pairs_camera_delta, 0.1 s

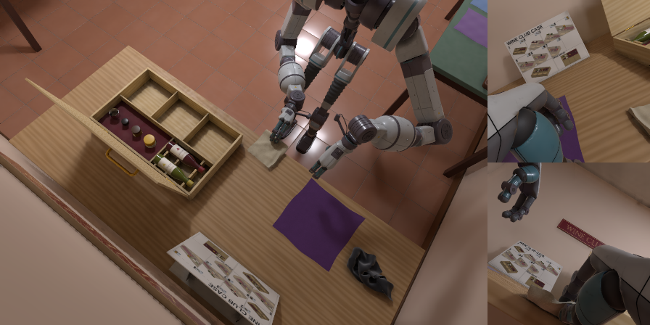R 154 -112 1539, -50 86 12, -20 3 -98, 0, tips 22 46 154, 31 65 155, 5 64 155. L 320 12 1362, -18 31 93, 60 -71 36, 50, tips 21 -23 153, 30 -93 155, 6 -93 154. Base. Camera 2197, 8 -40 -91

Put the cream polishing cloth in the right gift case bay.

R: position x=-1 y=-6 z=-23 rotation rx=+2.5 ry=+1.2 rz=-0.3 thumb thumb_x=+1 thumb_y=+17 thumb_z=-6 index index_x=-2 index_y=-12 index_z=-4 middle middle_x=+1 middle_y=-5 middle_z=-3 | L: position x=+0 y=+0 z=+0 grip=-1 thumb thumb_x=+0 thumb_y=+0 thumb_z=+0 index index_x=+0 index_y=+0 index_z=+0 middle middle_x=+0 middle_y=+0 middle_z=+0 | base forward=+0 left=+0 turn_left=+0.0
